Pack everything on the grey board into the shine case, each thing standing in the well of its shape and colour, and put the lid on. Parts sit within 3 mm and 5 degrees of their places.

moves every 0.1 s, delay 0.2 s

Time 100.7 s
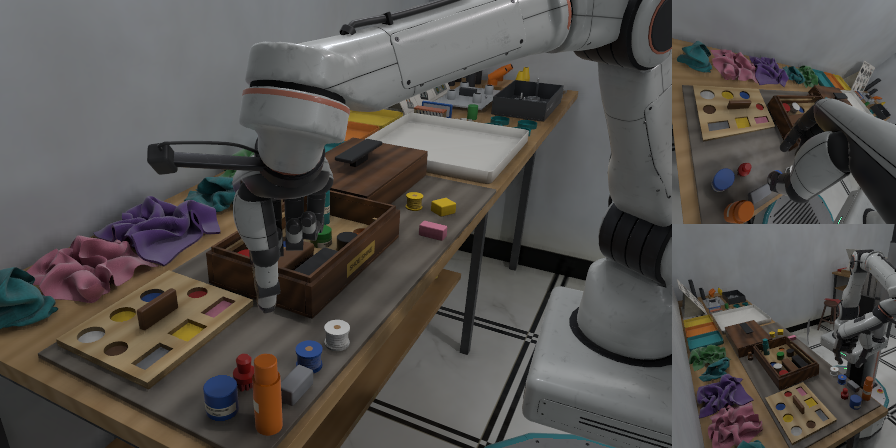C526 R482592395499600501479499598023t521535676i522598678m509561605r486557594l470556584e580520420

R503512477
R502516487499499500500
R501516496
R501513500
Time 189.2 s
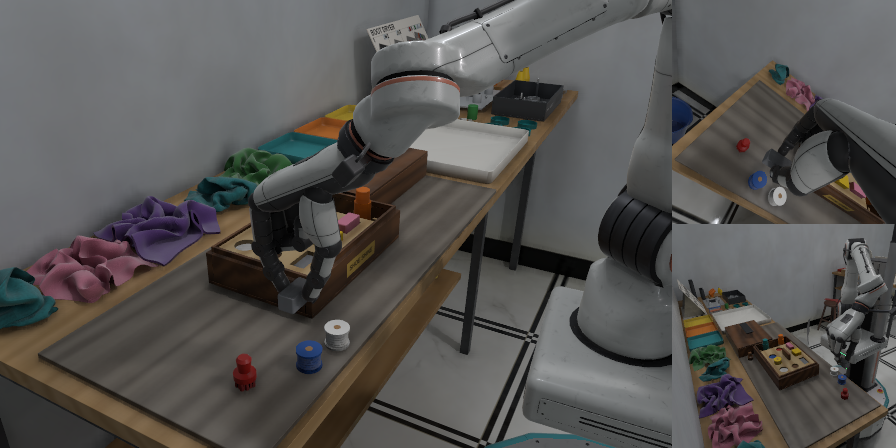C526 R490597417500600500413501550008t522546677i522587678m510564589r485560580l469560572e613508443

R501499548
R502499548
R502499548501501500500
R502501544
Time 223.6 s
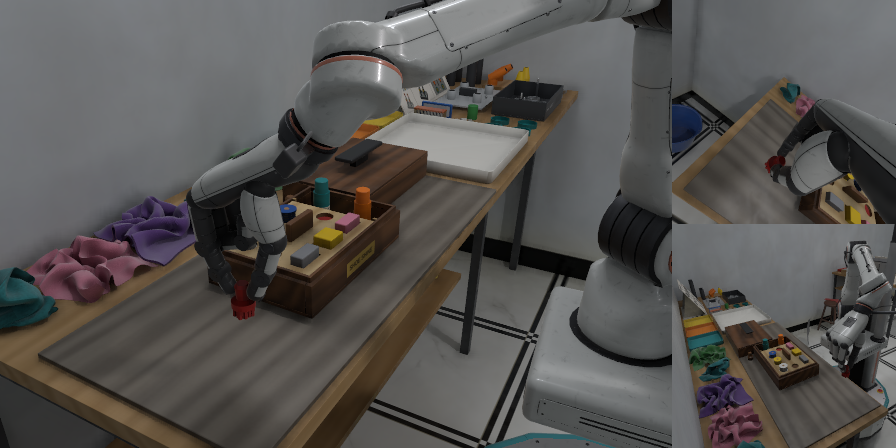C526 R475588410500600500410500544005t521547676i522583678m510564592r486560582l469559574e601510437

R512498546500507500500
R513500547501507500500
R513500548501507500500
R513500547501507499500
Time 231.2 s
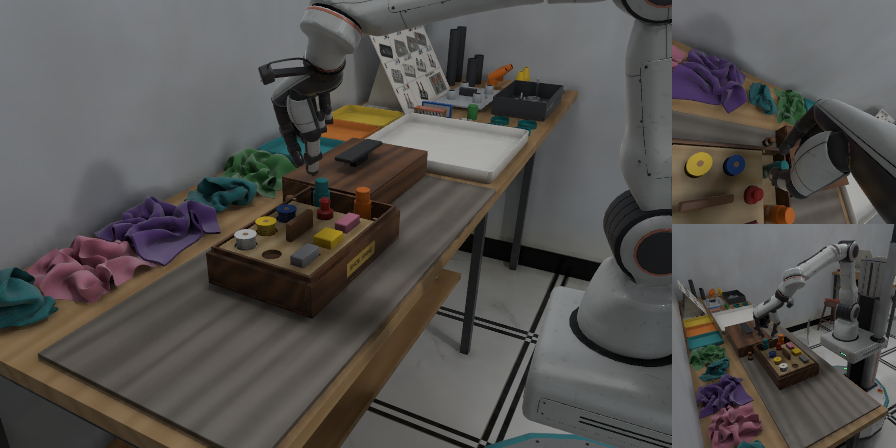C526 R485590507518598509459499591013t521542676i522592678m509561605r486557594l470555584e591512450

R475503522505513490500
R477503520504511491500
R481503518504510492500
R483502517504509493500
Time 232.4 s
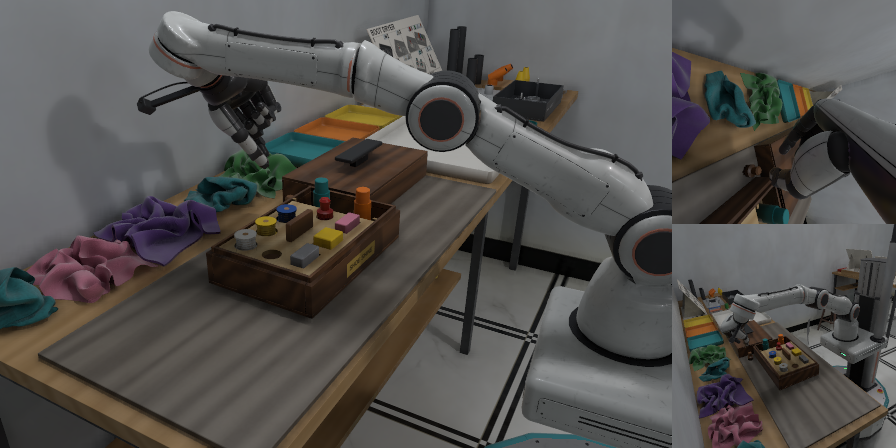C526 R467596526549587507495495600013t521542676i522592678m509561605r486557594l470555584e540558464

R513520503
R513519502
R511516501
R508511500
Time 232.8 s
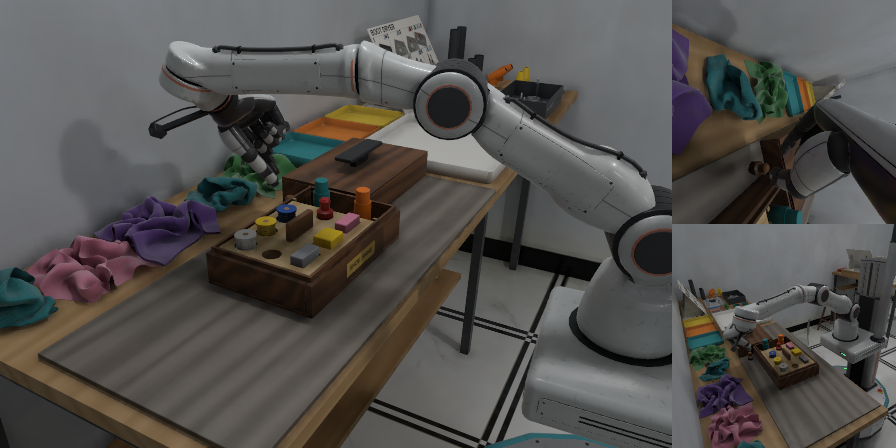C526 R472606527550586506497495600013t521542676i522592678m509561605r486557594l470555585e546549464

R505505500
hold
R501500500
R501499500
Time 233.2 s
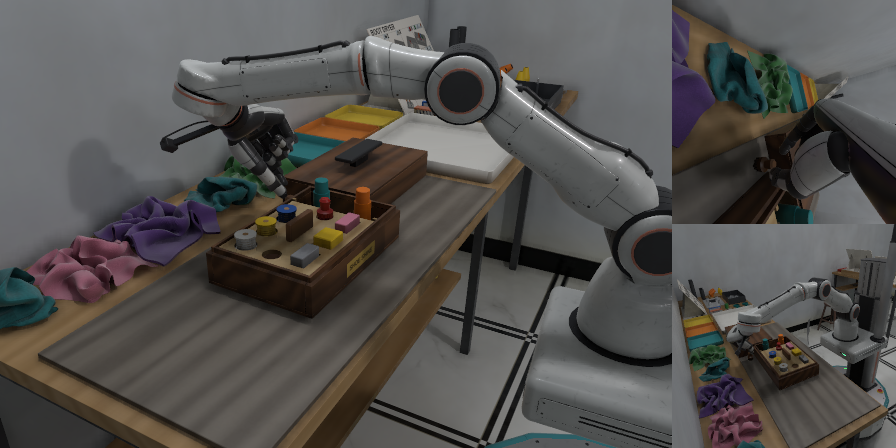C526 R475611527550586506497495600013t521542676i522592678m509561605r486557594l470555585e547546463

hold
R502500500
R502501501
R503502501
R504503501
R504504501
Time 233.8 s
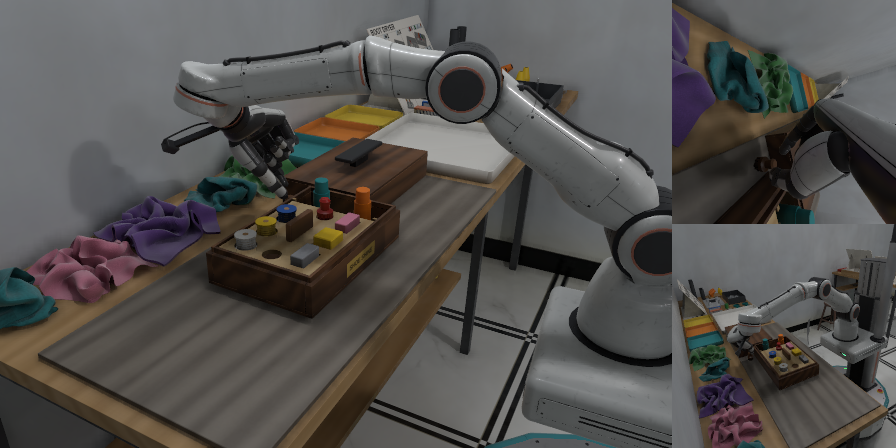C526 R476611528550586506497495600013t521542676i522592678m509561605r486557594l470555584e548546463

R503504501
R503503501
R503503501
R503503501
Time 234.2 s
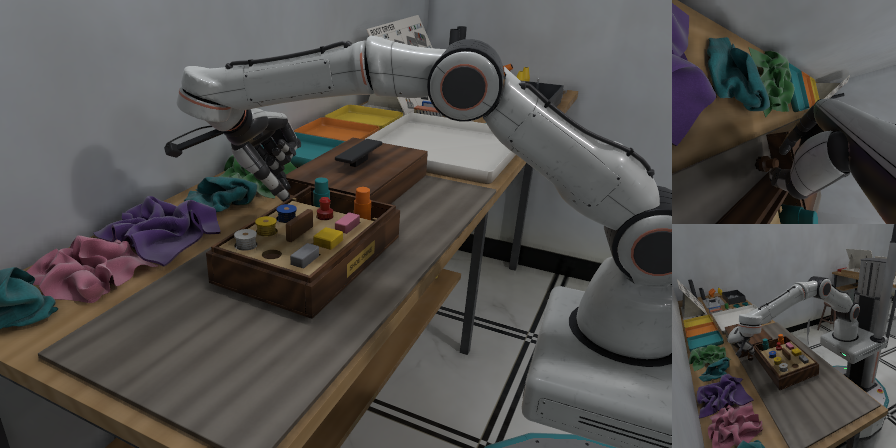C526 R476613528550586506497495600013t521542676i522592678m509561605r486557594l470555585e548545464

R503504500
R503503500
R504503500
R504503500
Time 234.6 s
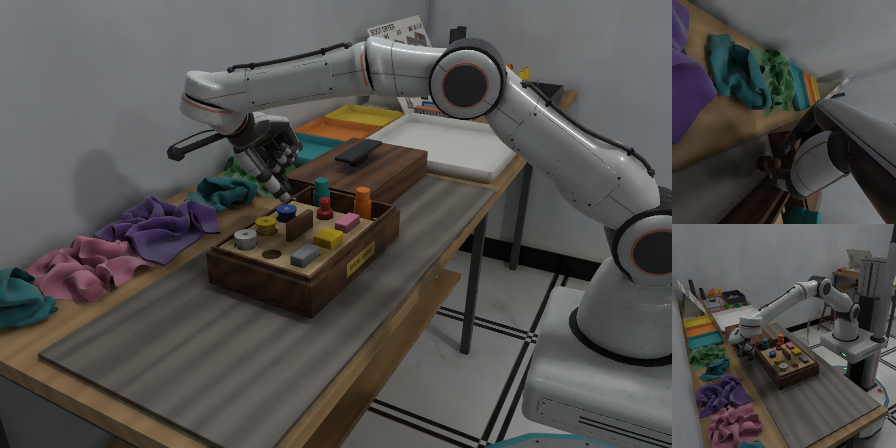C526 R477615528550586506497495600013t521542676i522592678m509561605r486557594l470555585e549544464

R503503501
R503503501
R503503501
R503501500
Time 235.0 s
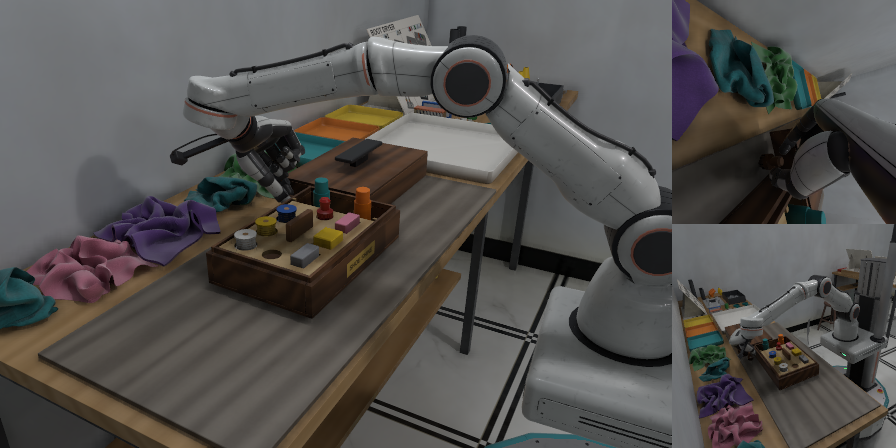C526 R478617528550586506497495600013t521542676i522592678m509561605r486557594l470555585e549544464

hold
R501499500
hold
hold
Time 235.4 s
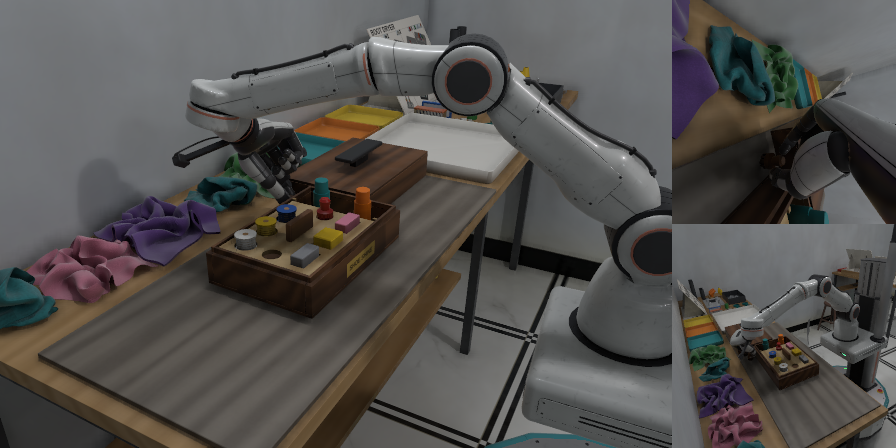C526 R479618528550586506497495600013t521542676i522592678m509561605r486557594l470555584e550543464

Rt500504500i500494500
hold
Rt500504500i500494500
Rt500504500i501494500
Ri501494500
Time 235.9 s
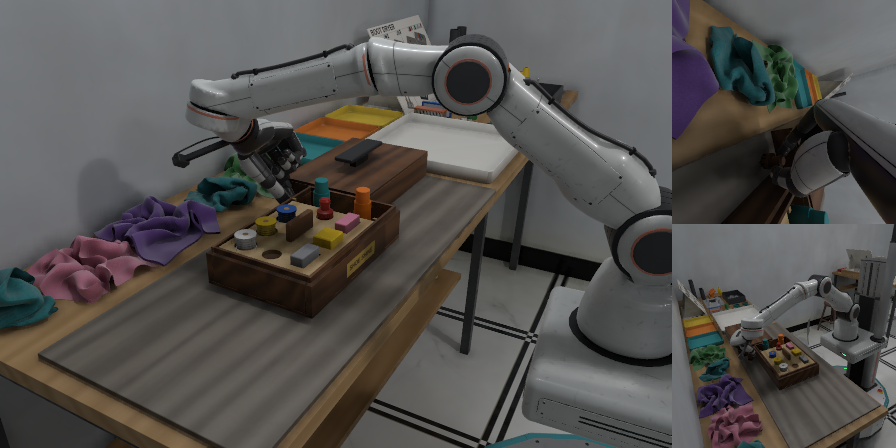C526 R479618528550586506497495600007t521546676i522586679m509561605r486557594l470555584e550543464

Rt500500499i500497499
Rt501504499i501495498m500500498r500500498l500500499
Rt501507498i501494497m500499495r500500496l500500496
Ri501495498r500500496l501500496
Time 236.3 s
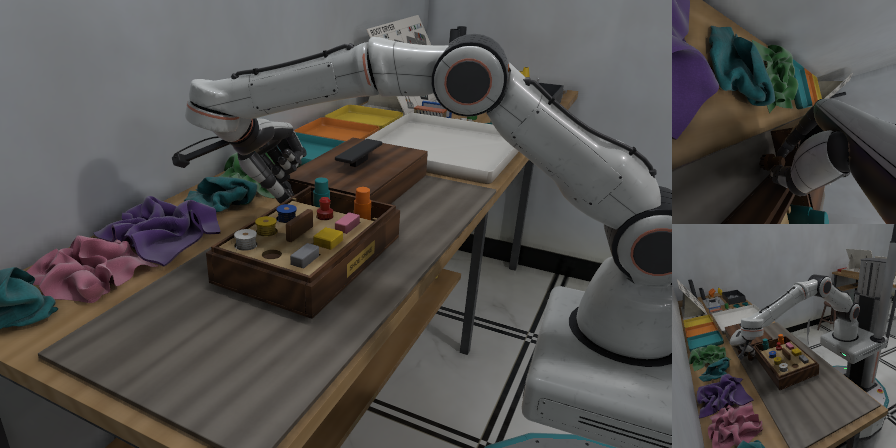C526 R479618528550586506497495600005t521546676i522583678m509562605r486557593l470555584e550543464

Rm500500495r500500496l501501496
Rm500500495r500500496l501501496
Rr500500496
Rm500500496r500501496l500501497
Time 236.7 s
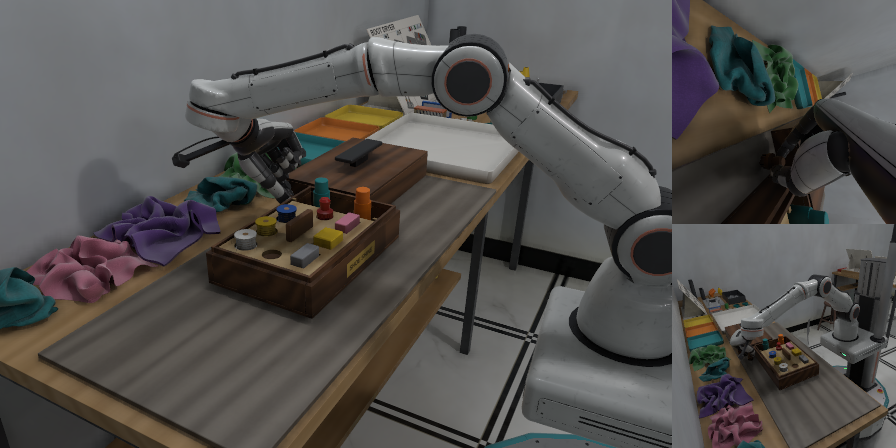C526 R479618528550586506497495600004t521547676i523583678m509561598r486557587l470556578e550543464

R501498500m500500496r499501497l500501497
R500494500
R498489499m500501497r499502498l500501498
R496483498
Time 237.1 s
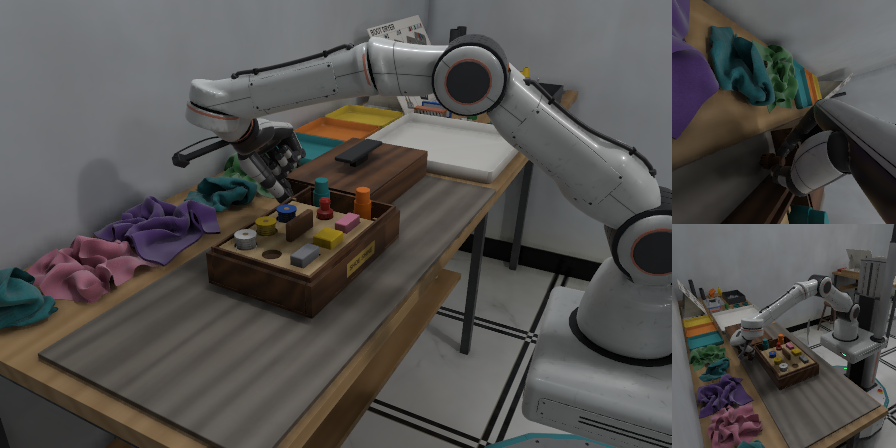C526 R479617528550586506497495600004t521547676i523583678m509561594r486557583l470558575e550543464

R495478498
R495473498
R496467498
R498462497
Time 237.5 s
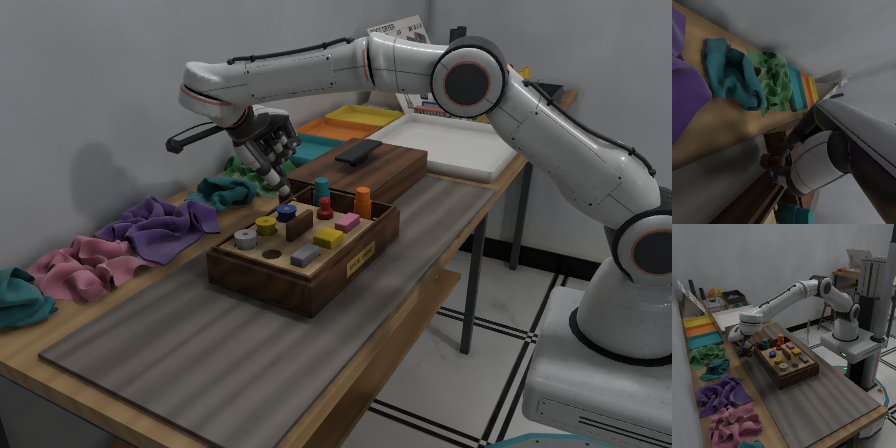C526 R476608528550586506497495600005t521547676i523583678m509562592r486559582l469558574e549544463

R500460492
R500463482500499499500
R500472471500498499500
R501485461500497499500
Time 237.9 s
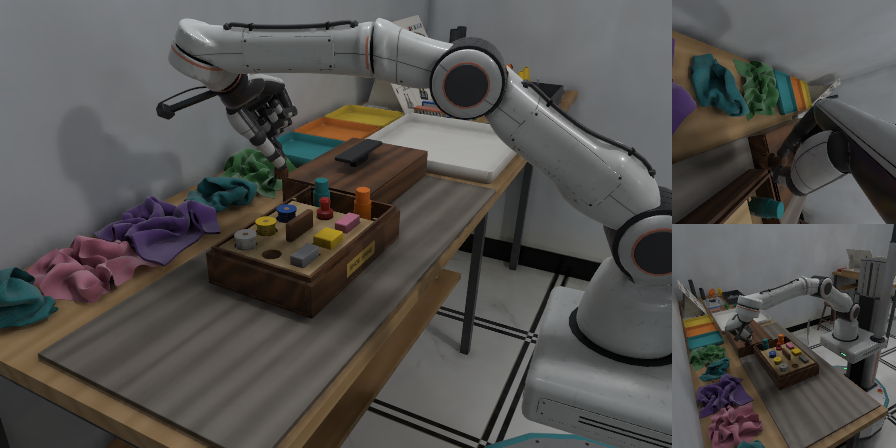C526 R475590522550587507496495600005t521547676i523583678m509562592r486559582l469558574e549544461

R502495455499497499500
R502500454499497499500
R502500454499497500500
R503499455499497500500
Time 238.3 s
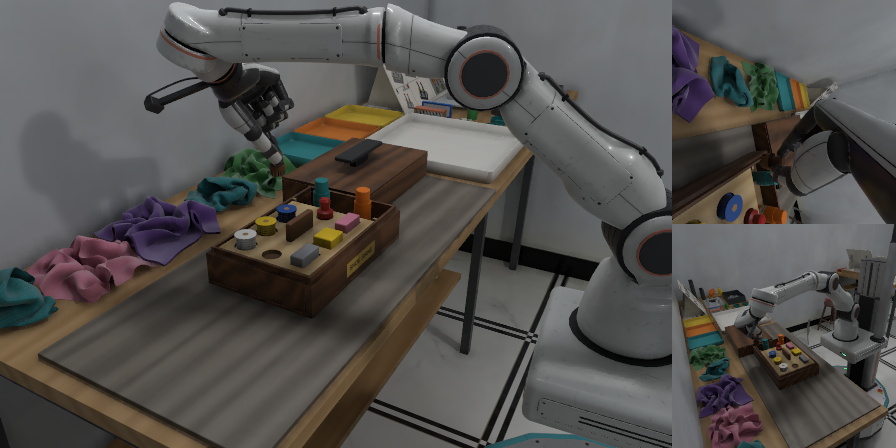C526 R475588503550586509491495599005t521547676i523583678m509562592r486559582l469558574e552537453

R503498455498497499500
R502499455498497499500
R502499456499497500500
R503499455499497500500
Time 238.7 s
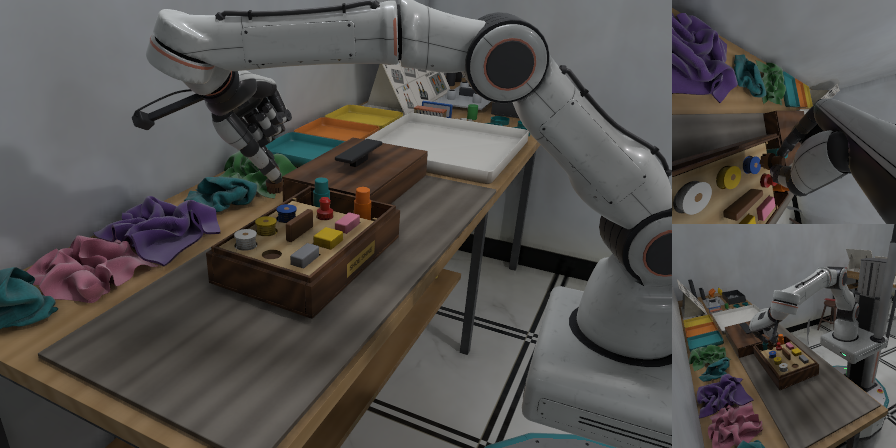C526 R475588485549586511486496599005t521547676i523583678m509562592r486559582l469558574e556533445

R503499455498496499500
R503501458498497499500
R503507465499498500500
R503516475499498500500t502507498i500495499m500501499r500501499
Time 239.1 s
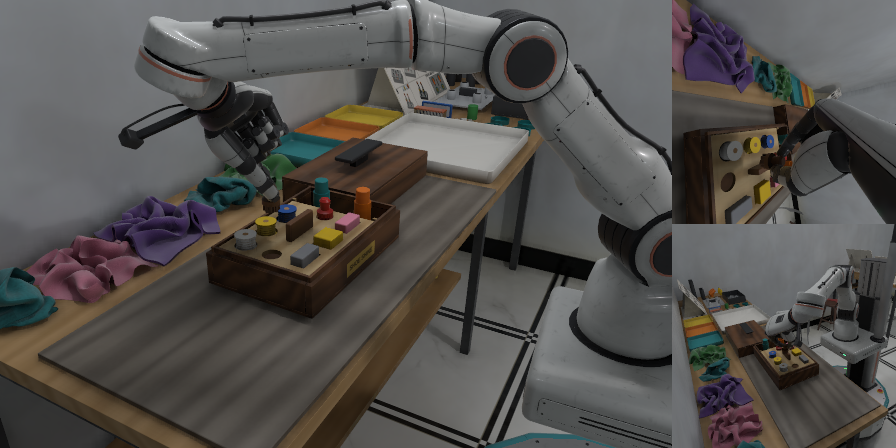C526 R476588464549586513480497598005t521547676i523583678m509562592r486559582l469558574e558532438

R502521486
R501521495
R501517499
R501512501
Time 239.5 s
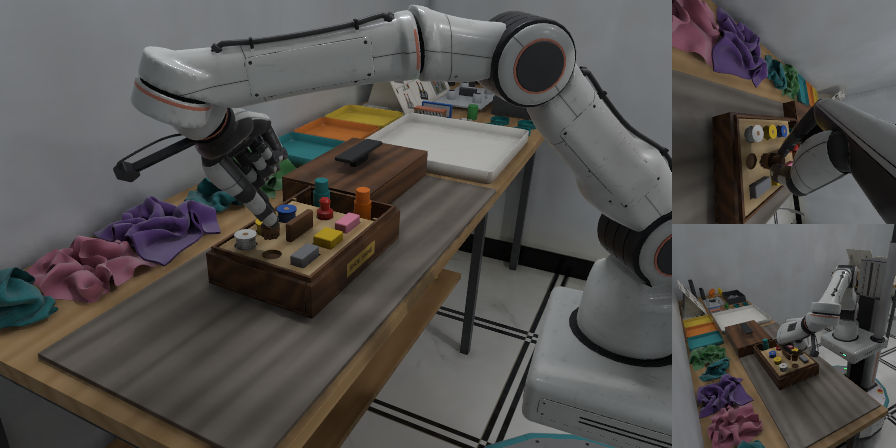C526 R476596459549586513479497598005t522548676i522584678m510563591r486560582l469558574e558532435

R501506501
R501502500
hold
hold
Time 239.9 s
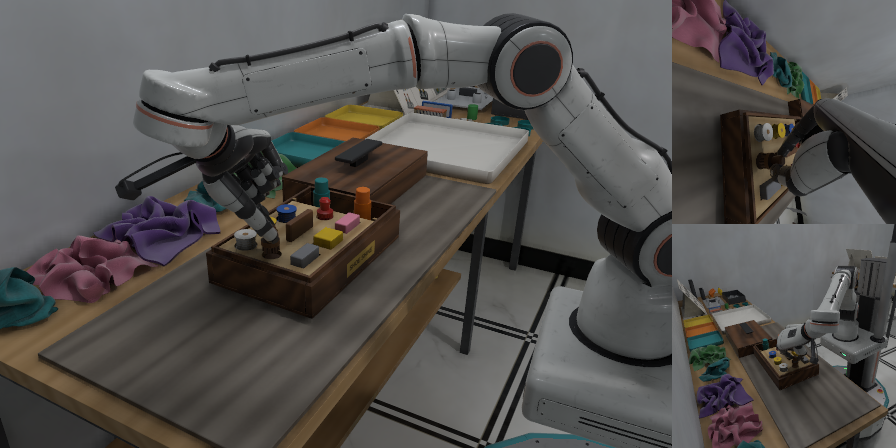C526 R476600458549586513479498598005t522548676i522584678m510563591r486560582l469558574e557533435

Rt500505499i501493498
R502500501
R502502502
R501502503
R501501502
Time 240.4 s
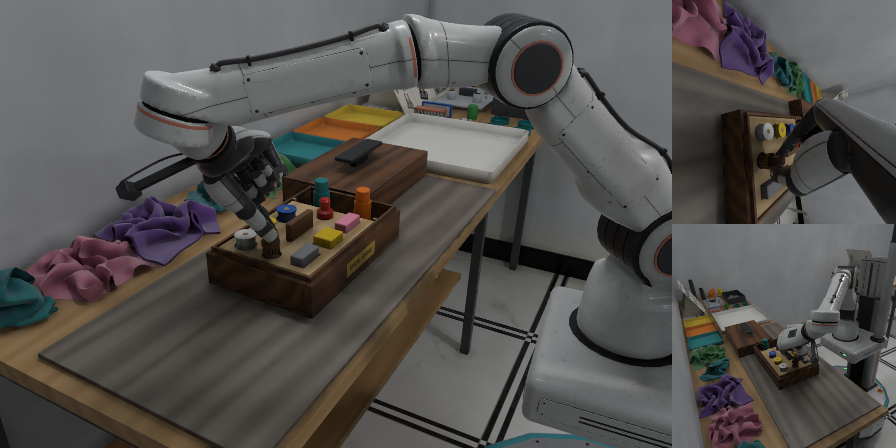C526 R476601459549586513479498598005t522547676i522583678m510563591r486560582l469558574e557533435

R502501501
hold
R501500501
R501500501
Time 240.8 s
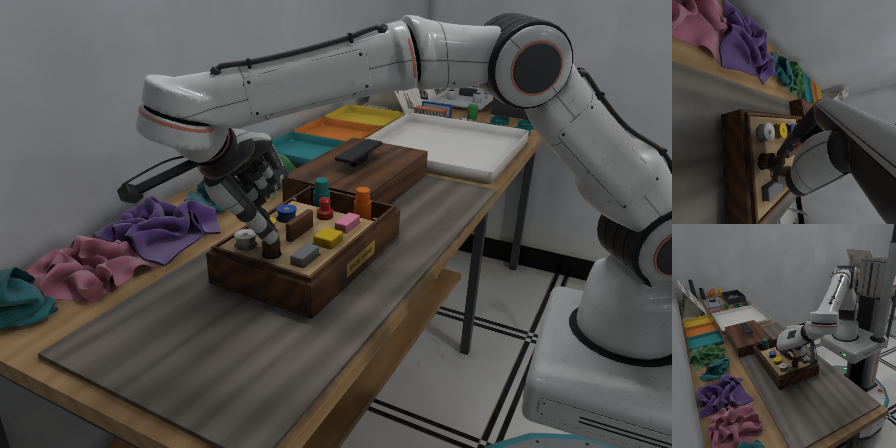C526 R476601459549586513479498598005t522547676i522583678m510563591r486560582l469558574e557533435

R501501500
hold
R502500500
R502500501
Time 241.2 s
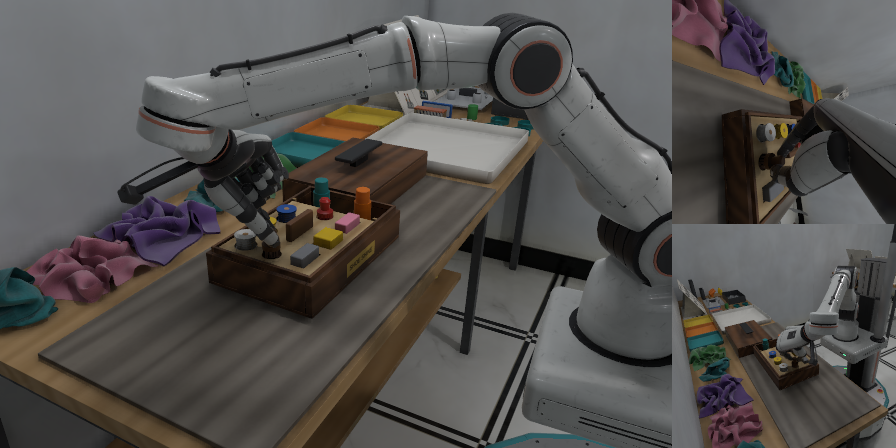C526 R476602459549586513479498598005t522547676i522583678m510563591r486560582l469558574e557533435

R501501500
R501501500
R501501501
hold
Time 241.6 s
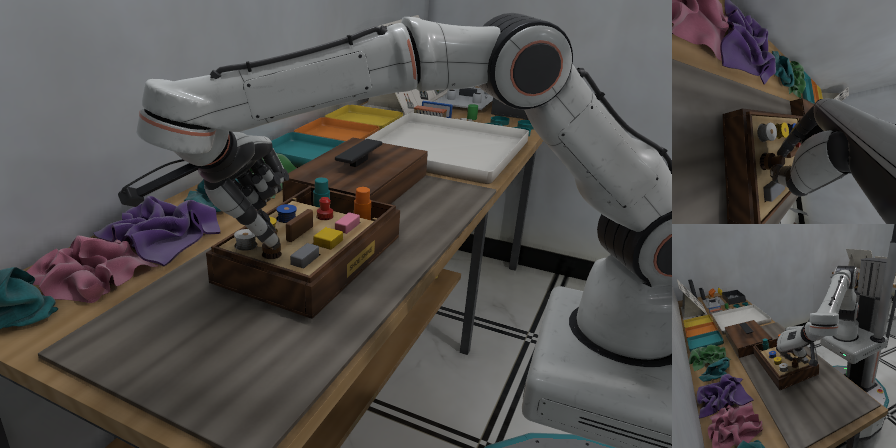C526 R476603459549586513479498598005t522547676i522583678m510563591r486560582l469558574e557533435

R501500501
R502500500
R502501500
hold
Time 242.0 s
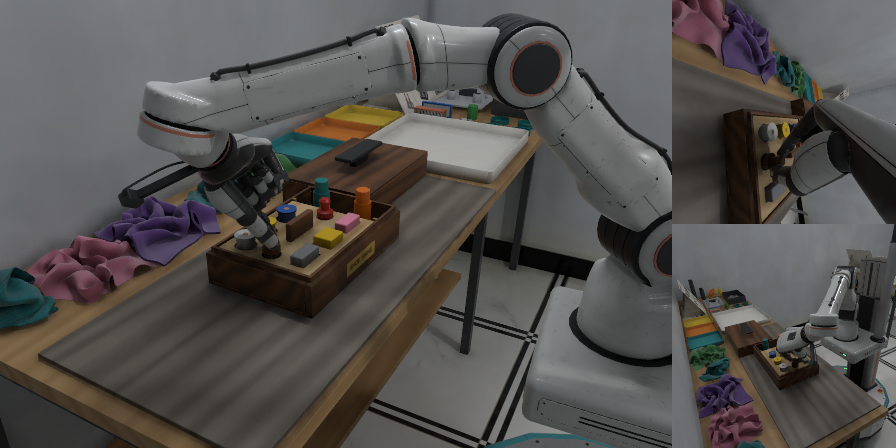C526 R477604459549586513479498598005t522547676i522583678m510563591r486560582l469558574e557533435

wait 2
Rt500503499i500497499
R501500500t500501500i500499500
Rt500499500i500501500
Rt500498500i500502500
Rt500498500i500502500
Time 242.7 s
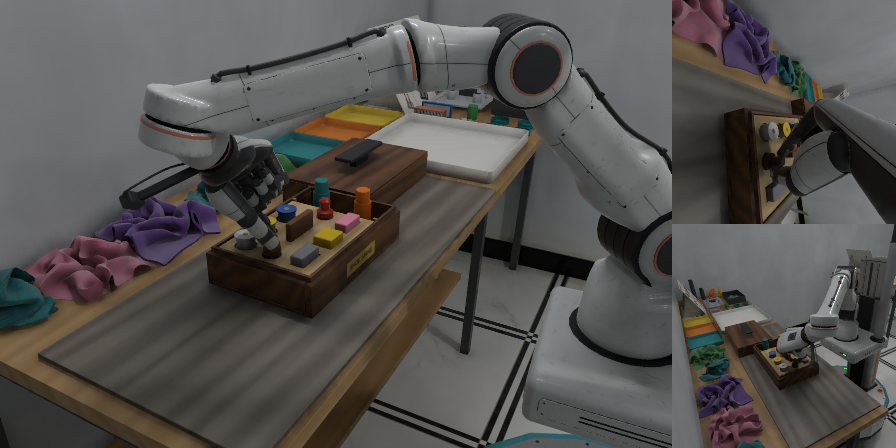C526 R477604459549586513479498598006t522546676i522584679m510563591r486560582l469558574e557533435

Rt500497500i499503500
Rt500496500i499507500m500498504r500499503l500499502
Rt500497500m500499507r500500505
Rr500499505l501498507
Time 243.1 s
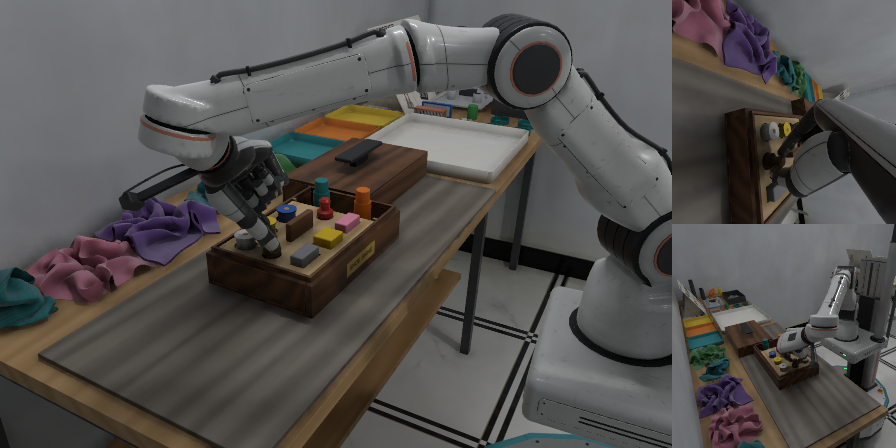C526 R477604459549586513479498598011t521543676i522588678m510563592r486560582l469558574e557533435

Ri500501500m499500504
Rm499500503r500500503l500500505
Rm499500503r500500503l500500503
Rm500500503r500500503
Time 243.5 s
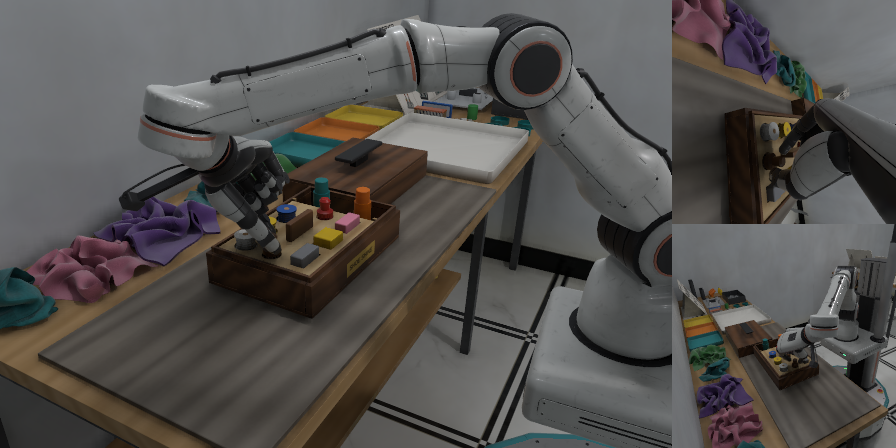C526 R477604459549586513479498598015t521541676i522592678m509562598r486559587l470556581e557533435

Rm500500503r500500503l501500502
Rm500500503r500500502l501499502
R501497501m500500503r500499502
R500493500m500500503
R499488500r500499501
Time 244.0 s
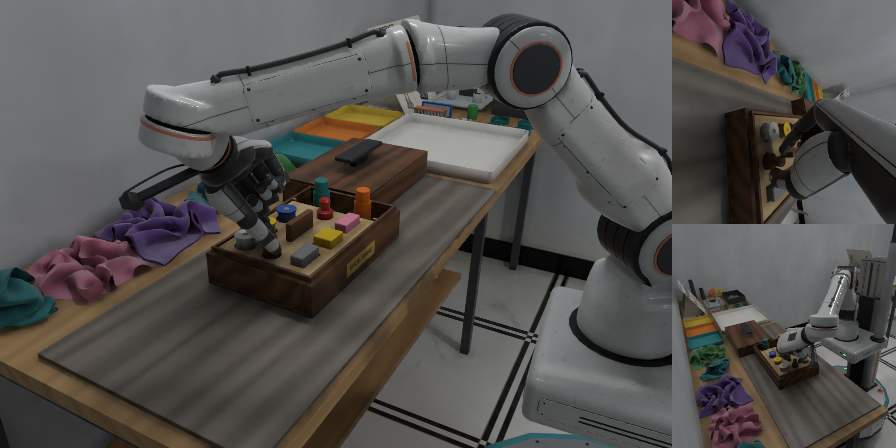C526 R477604459549586513479498598014t521541676i522592678m509561603r486559592l470556584e557533435

R497482500r500499501
R497476501
R497469503500499500500
R501470511499497501500
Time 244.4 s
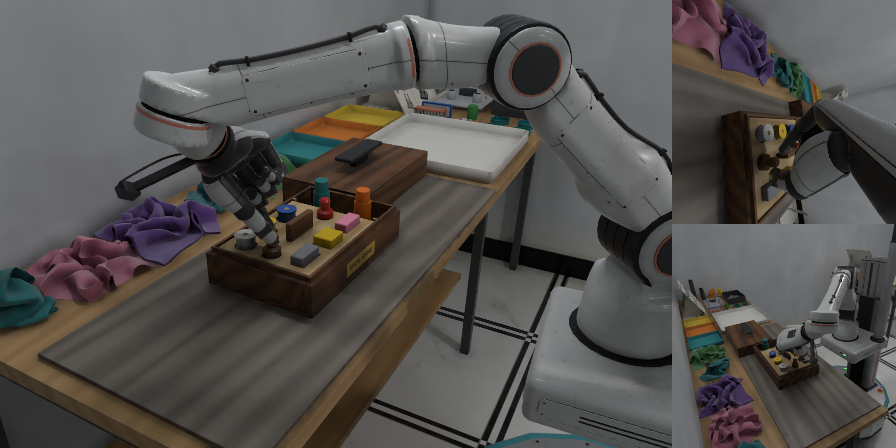C526 R475596459549586513479498598014t521541676i522592678m509561605r486557594l470555585e557533435

R509478526499494503500
R516487538499492505500t500497500i500502499
R520493543498491507500
R521496544498490507500i499502500
